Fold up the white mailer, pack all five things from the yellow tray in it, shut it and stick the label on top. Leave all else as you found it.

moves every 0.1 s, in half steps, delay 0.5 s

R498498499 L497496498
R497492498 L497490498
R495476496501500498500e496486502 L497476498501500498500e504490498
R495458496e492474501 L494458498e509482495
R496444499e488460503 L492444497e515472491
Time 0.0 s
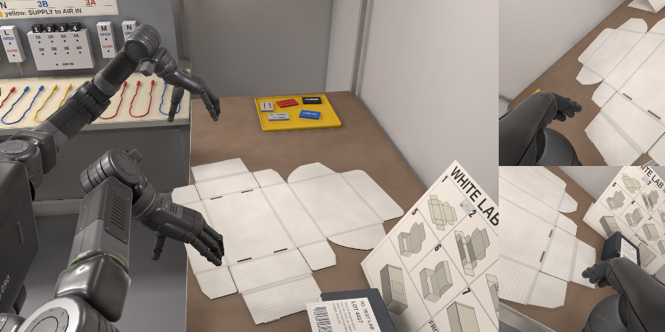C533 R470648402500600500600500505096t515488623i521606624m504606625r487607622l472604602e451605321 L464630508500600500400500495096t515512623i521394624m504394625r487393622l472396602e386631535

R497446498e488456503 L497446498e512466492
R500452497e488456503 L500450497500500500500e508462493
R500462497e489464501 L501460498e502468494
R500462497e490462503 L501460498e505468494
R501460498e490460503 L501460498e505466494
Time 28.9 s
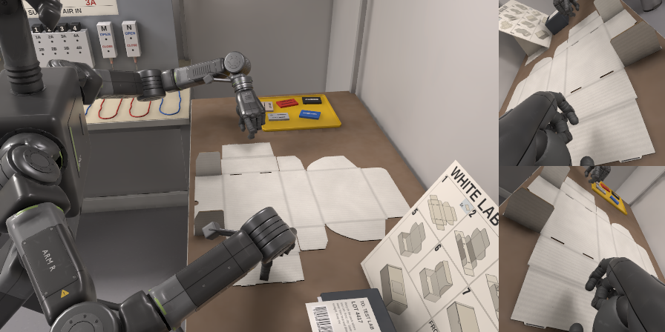C533 R509669412501600507519493598030t516516607i516577607m506544575r490540566l479539559e443634344 L499669546502600493467507594029t516483607i516423608m506456574r490460566l478461560e420640583

Lt500501500
hold
R499504502t501500500
L498504499
R501504508 L501502493
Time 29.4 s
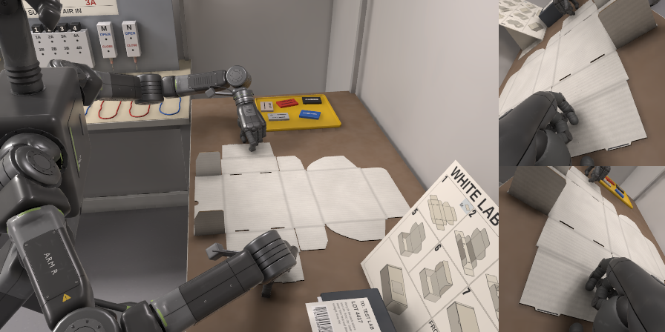C533 R510678411502600507519493598029t516516607i516577607m506544575r490540566l479539559e442638345 L500678546502600494467507594029t516483607i516423608m506456574r490460566l478461560e419643583

R502502517 L501502488
R501502518 L501502486
R500502516 L501500486t501501500
R499496512 L500496487
R497490513 L500490487
R497482513 L499482489
R496476512 L500474487t501497499
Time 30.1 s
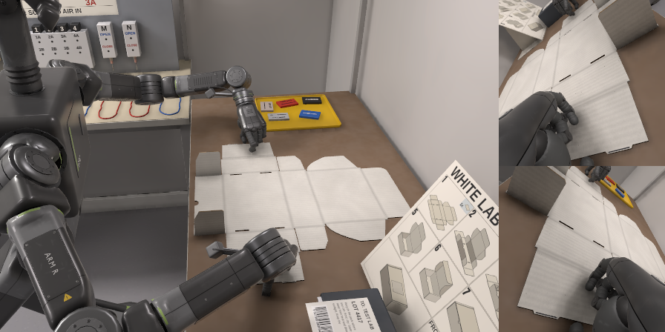C533 R510678413502600506519493598029t516517607i516577607m506544575r490540566l479539559e443639346 L500678545502600494467506594029t516484607i516423607m506456574r490460566l478461560e419643582

R493472515t501504498 L498470486t501496498
R494468518t501505498 L499468482t501495498
R495466522 L499468476t502494497
R496466528t502506497 L500468472
R495470532t502507496 L500470467t502493496
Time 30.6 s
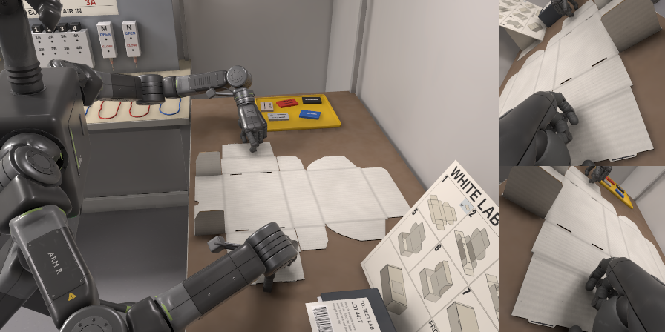C533 R511676415501600506519494598032t516513608i516577607m506544575r490540566l479539559e444638347 L500676544502600494467506594033t516487608i516423608m506456574r490460566l478461560e420642582

R496474535t502508496 L500476464t503492496
R496482535t502508496 L501482463
R495492532 L502492468t503494497
R497510513 L501512488
R499526492 L500528510
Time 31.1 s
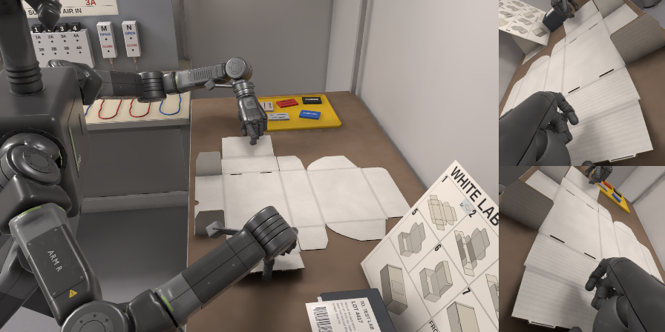C533 R510668417502600506519494598033t515513608i516577607m506544575r490540566l479539559e446636348 L501668541503600495467506594032t515487608i516423608m506456574r490460566l478461560e422640582

R502536478t501500499 L497538523t501500500
R501538476t501499500 L497540526t501501500
R502532471502500501500t501499500 L496534528t501502500
R502518471t501498500 L498520529t501502500
R512484484t500498500 L509484517t500503501
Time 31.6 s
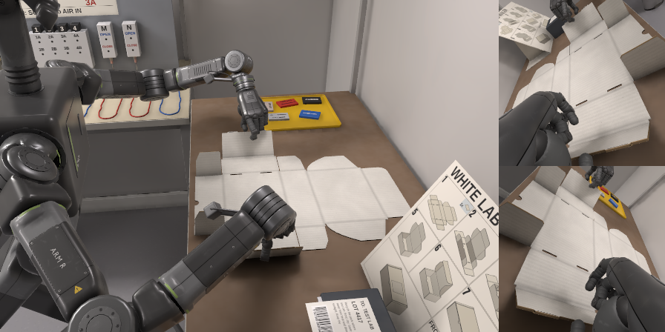C533 R510664420502600506519494598025t516521605i516577607m506544575r490540566l479539559e448636348 L501663538503600495467506594025t517479605i516423608m506456574r490460566l478461560e423639582

R525456504t499497501 L526454500t499503501
R546450532e555492541 L551450477
R567464551t499498501e571496561 L575464460t499501500
R577480564 L587480449
R576494568 L585494447
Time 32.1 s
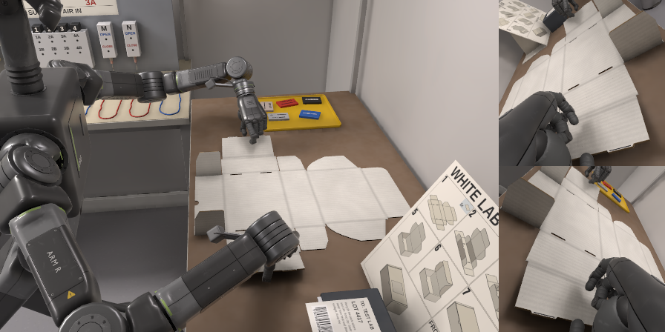C533 R511670413501600507518493598026t517519606i516577607m506544575r490540566l479539559e445636346 L501670546502600494467507594026t518481606i516423608m506456574r490460566l478461560e422640582

R563510565 L572510447
R546524554 L554524454
R529528538 L534530466
R514524524 L519524479
R504514511 L507514491
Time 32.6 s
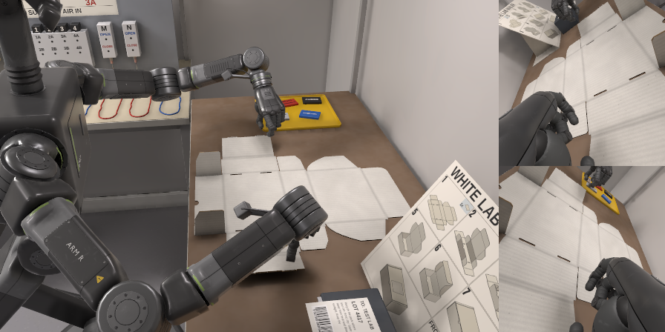C533 R525662422501600507519493598029t516517607i516577607m506544575r490540566l479539559e458636358 L516662539502600493467507594029t517483607i516423608m506456574r490460566l478461560e436634573

R499504504
hold
hold
hold
hold
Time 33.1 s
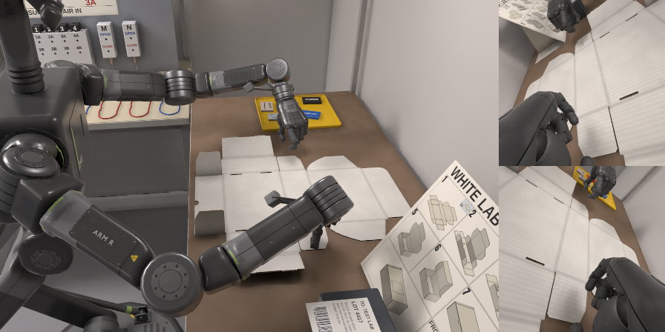C533 R537668435501600507518493598029t516517607i516577607m506544575r490540566l479539559e468637373 L530668528502600494467507594029t516483607i516423608m506456574r490460566l478461560e448631558

L494498501
hold
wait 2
R498514503 L497514498
R499532504 L498532496
R498540506 L498540496
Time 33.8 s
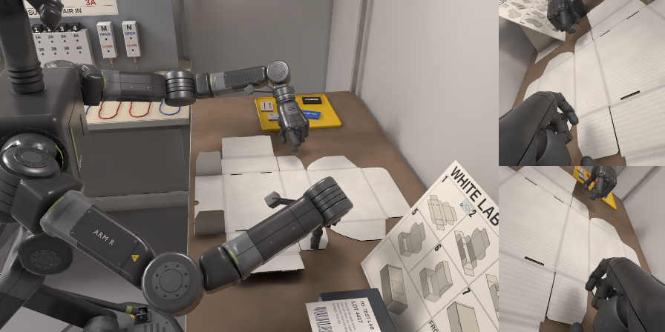C533 R537668435501600507519493598029t516517607i516577607m506544575r490540566l479539559e468638373 L530668528502600494467507594029t516483607i516423608m506456574r490460566l478461560e448632558

R499536507 L498536496
R498528506 L498528496
R498518503 L498518496
R496506505 L498508493
R497500510 L497502490
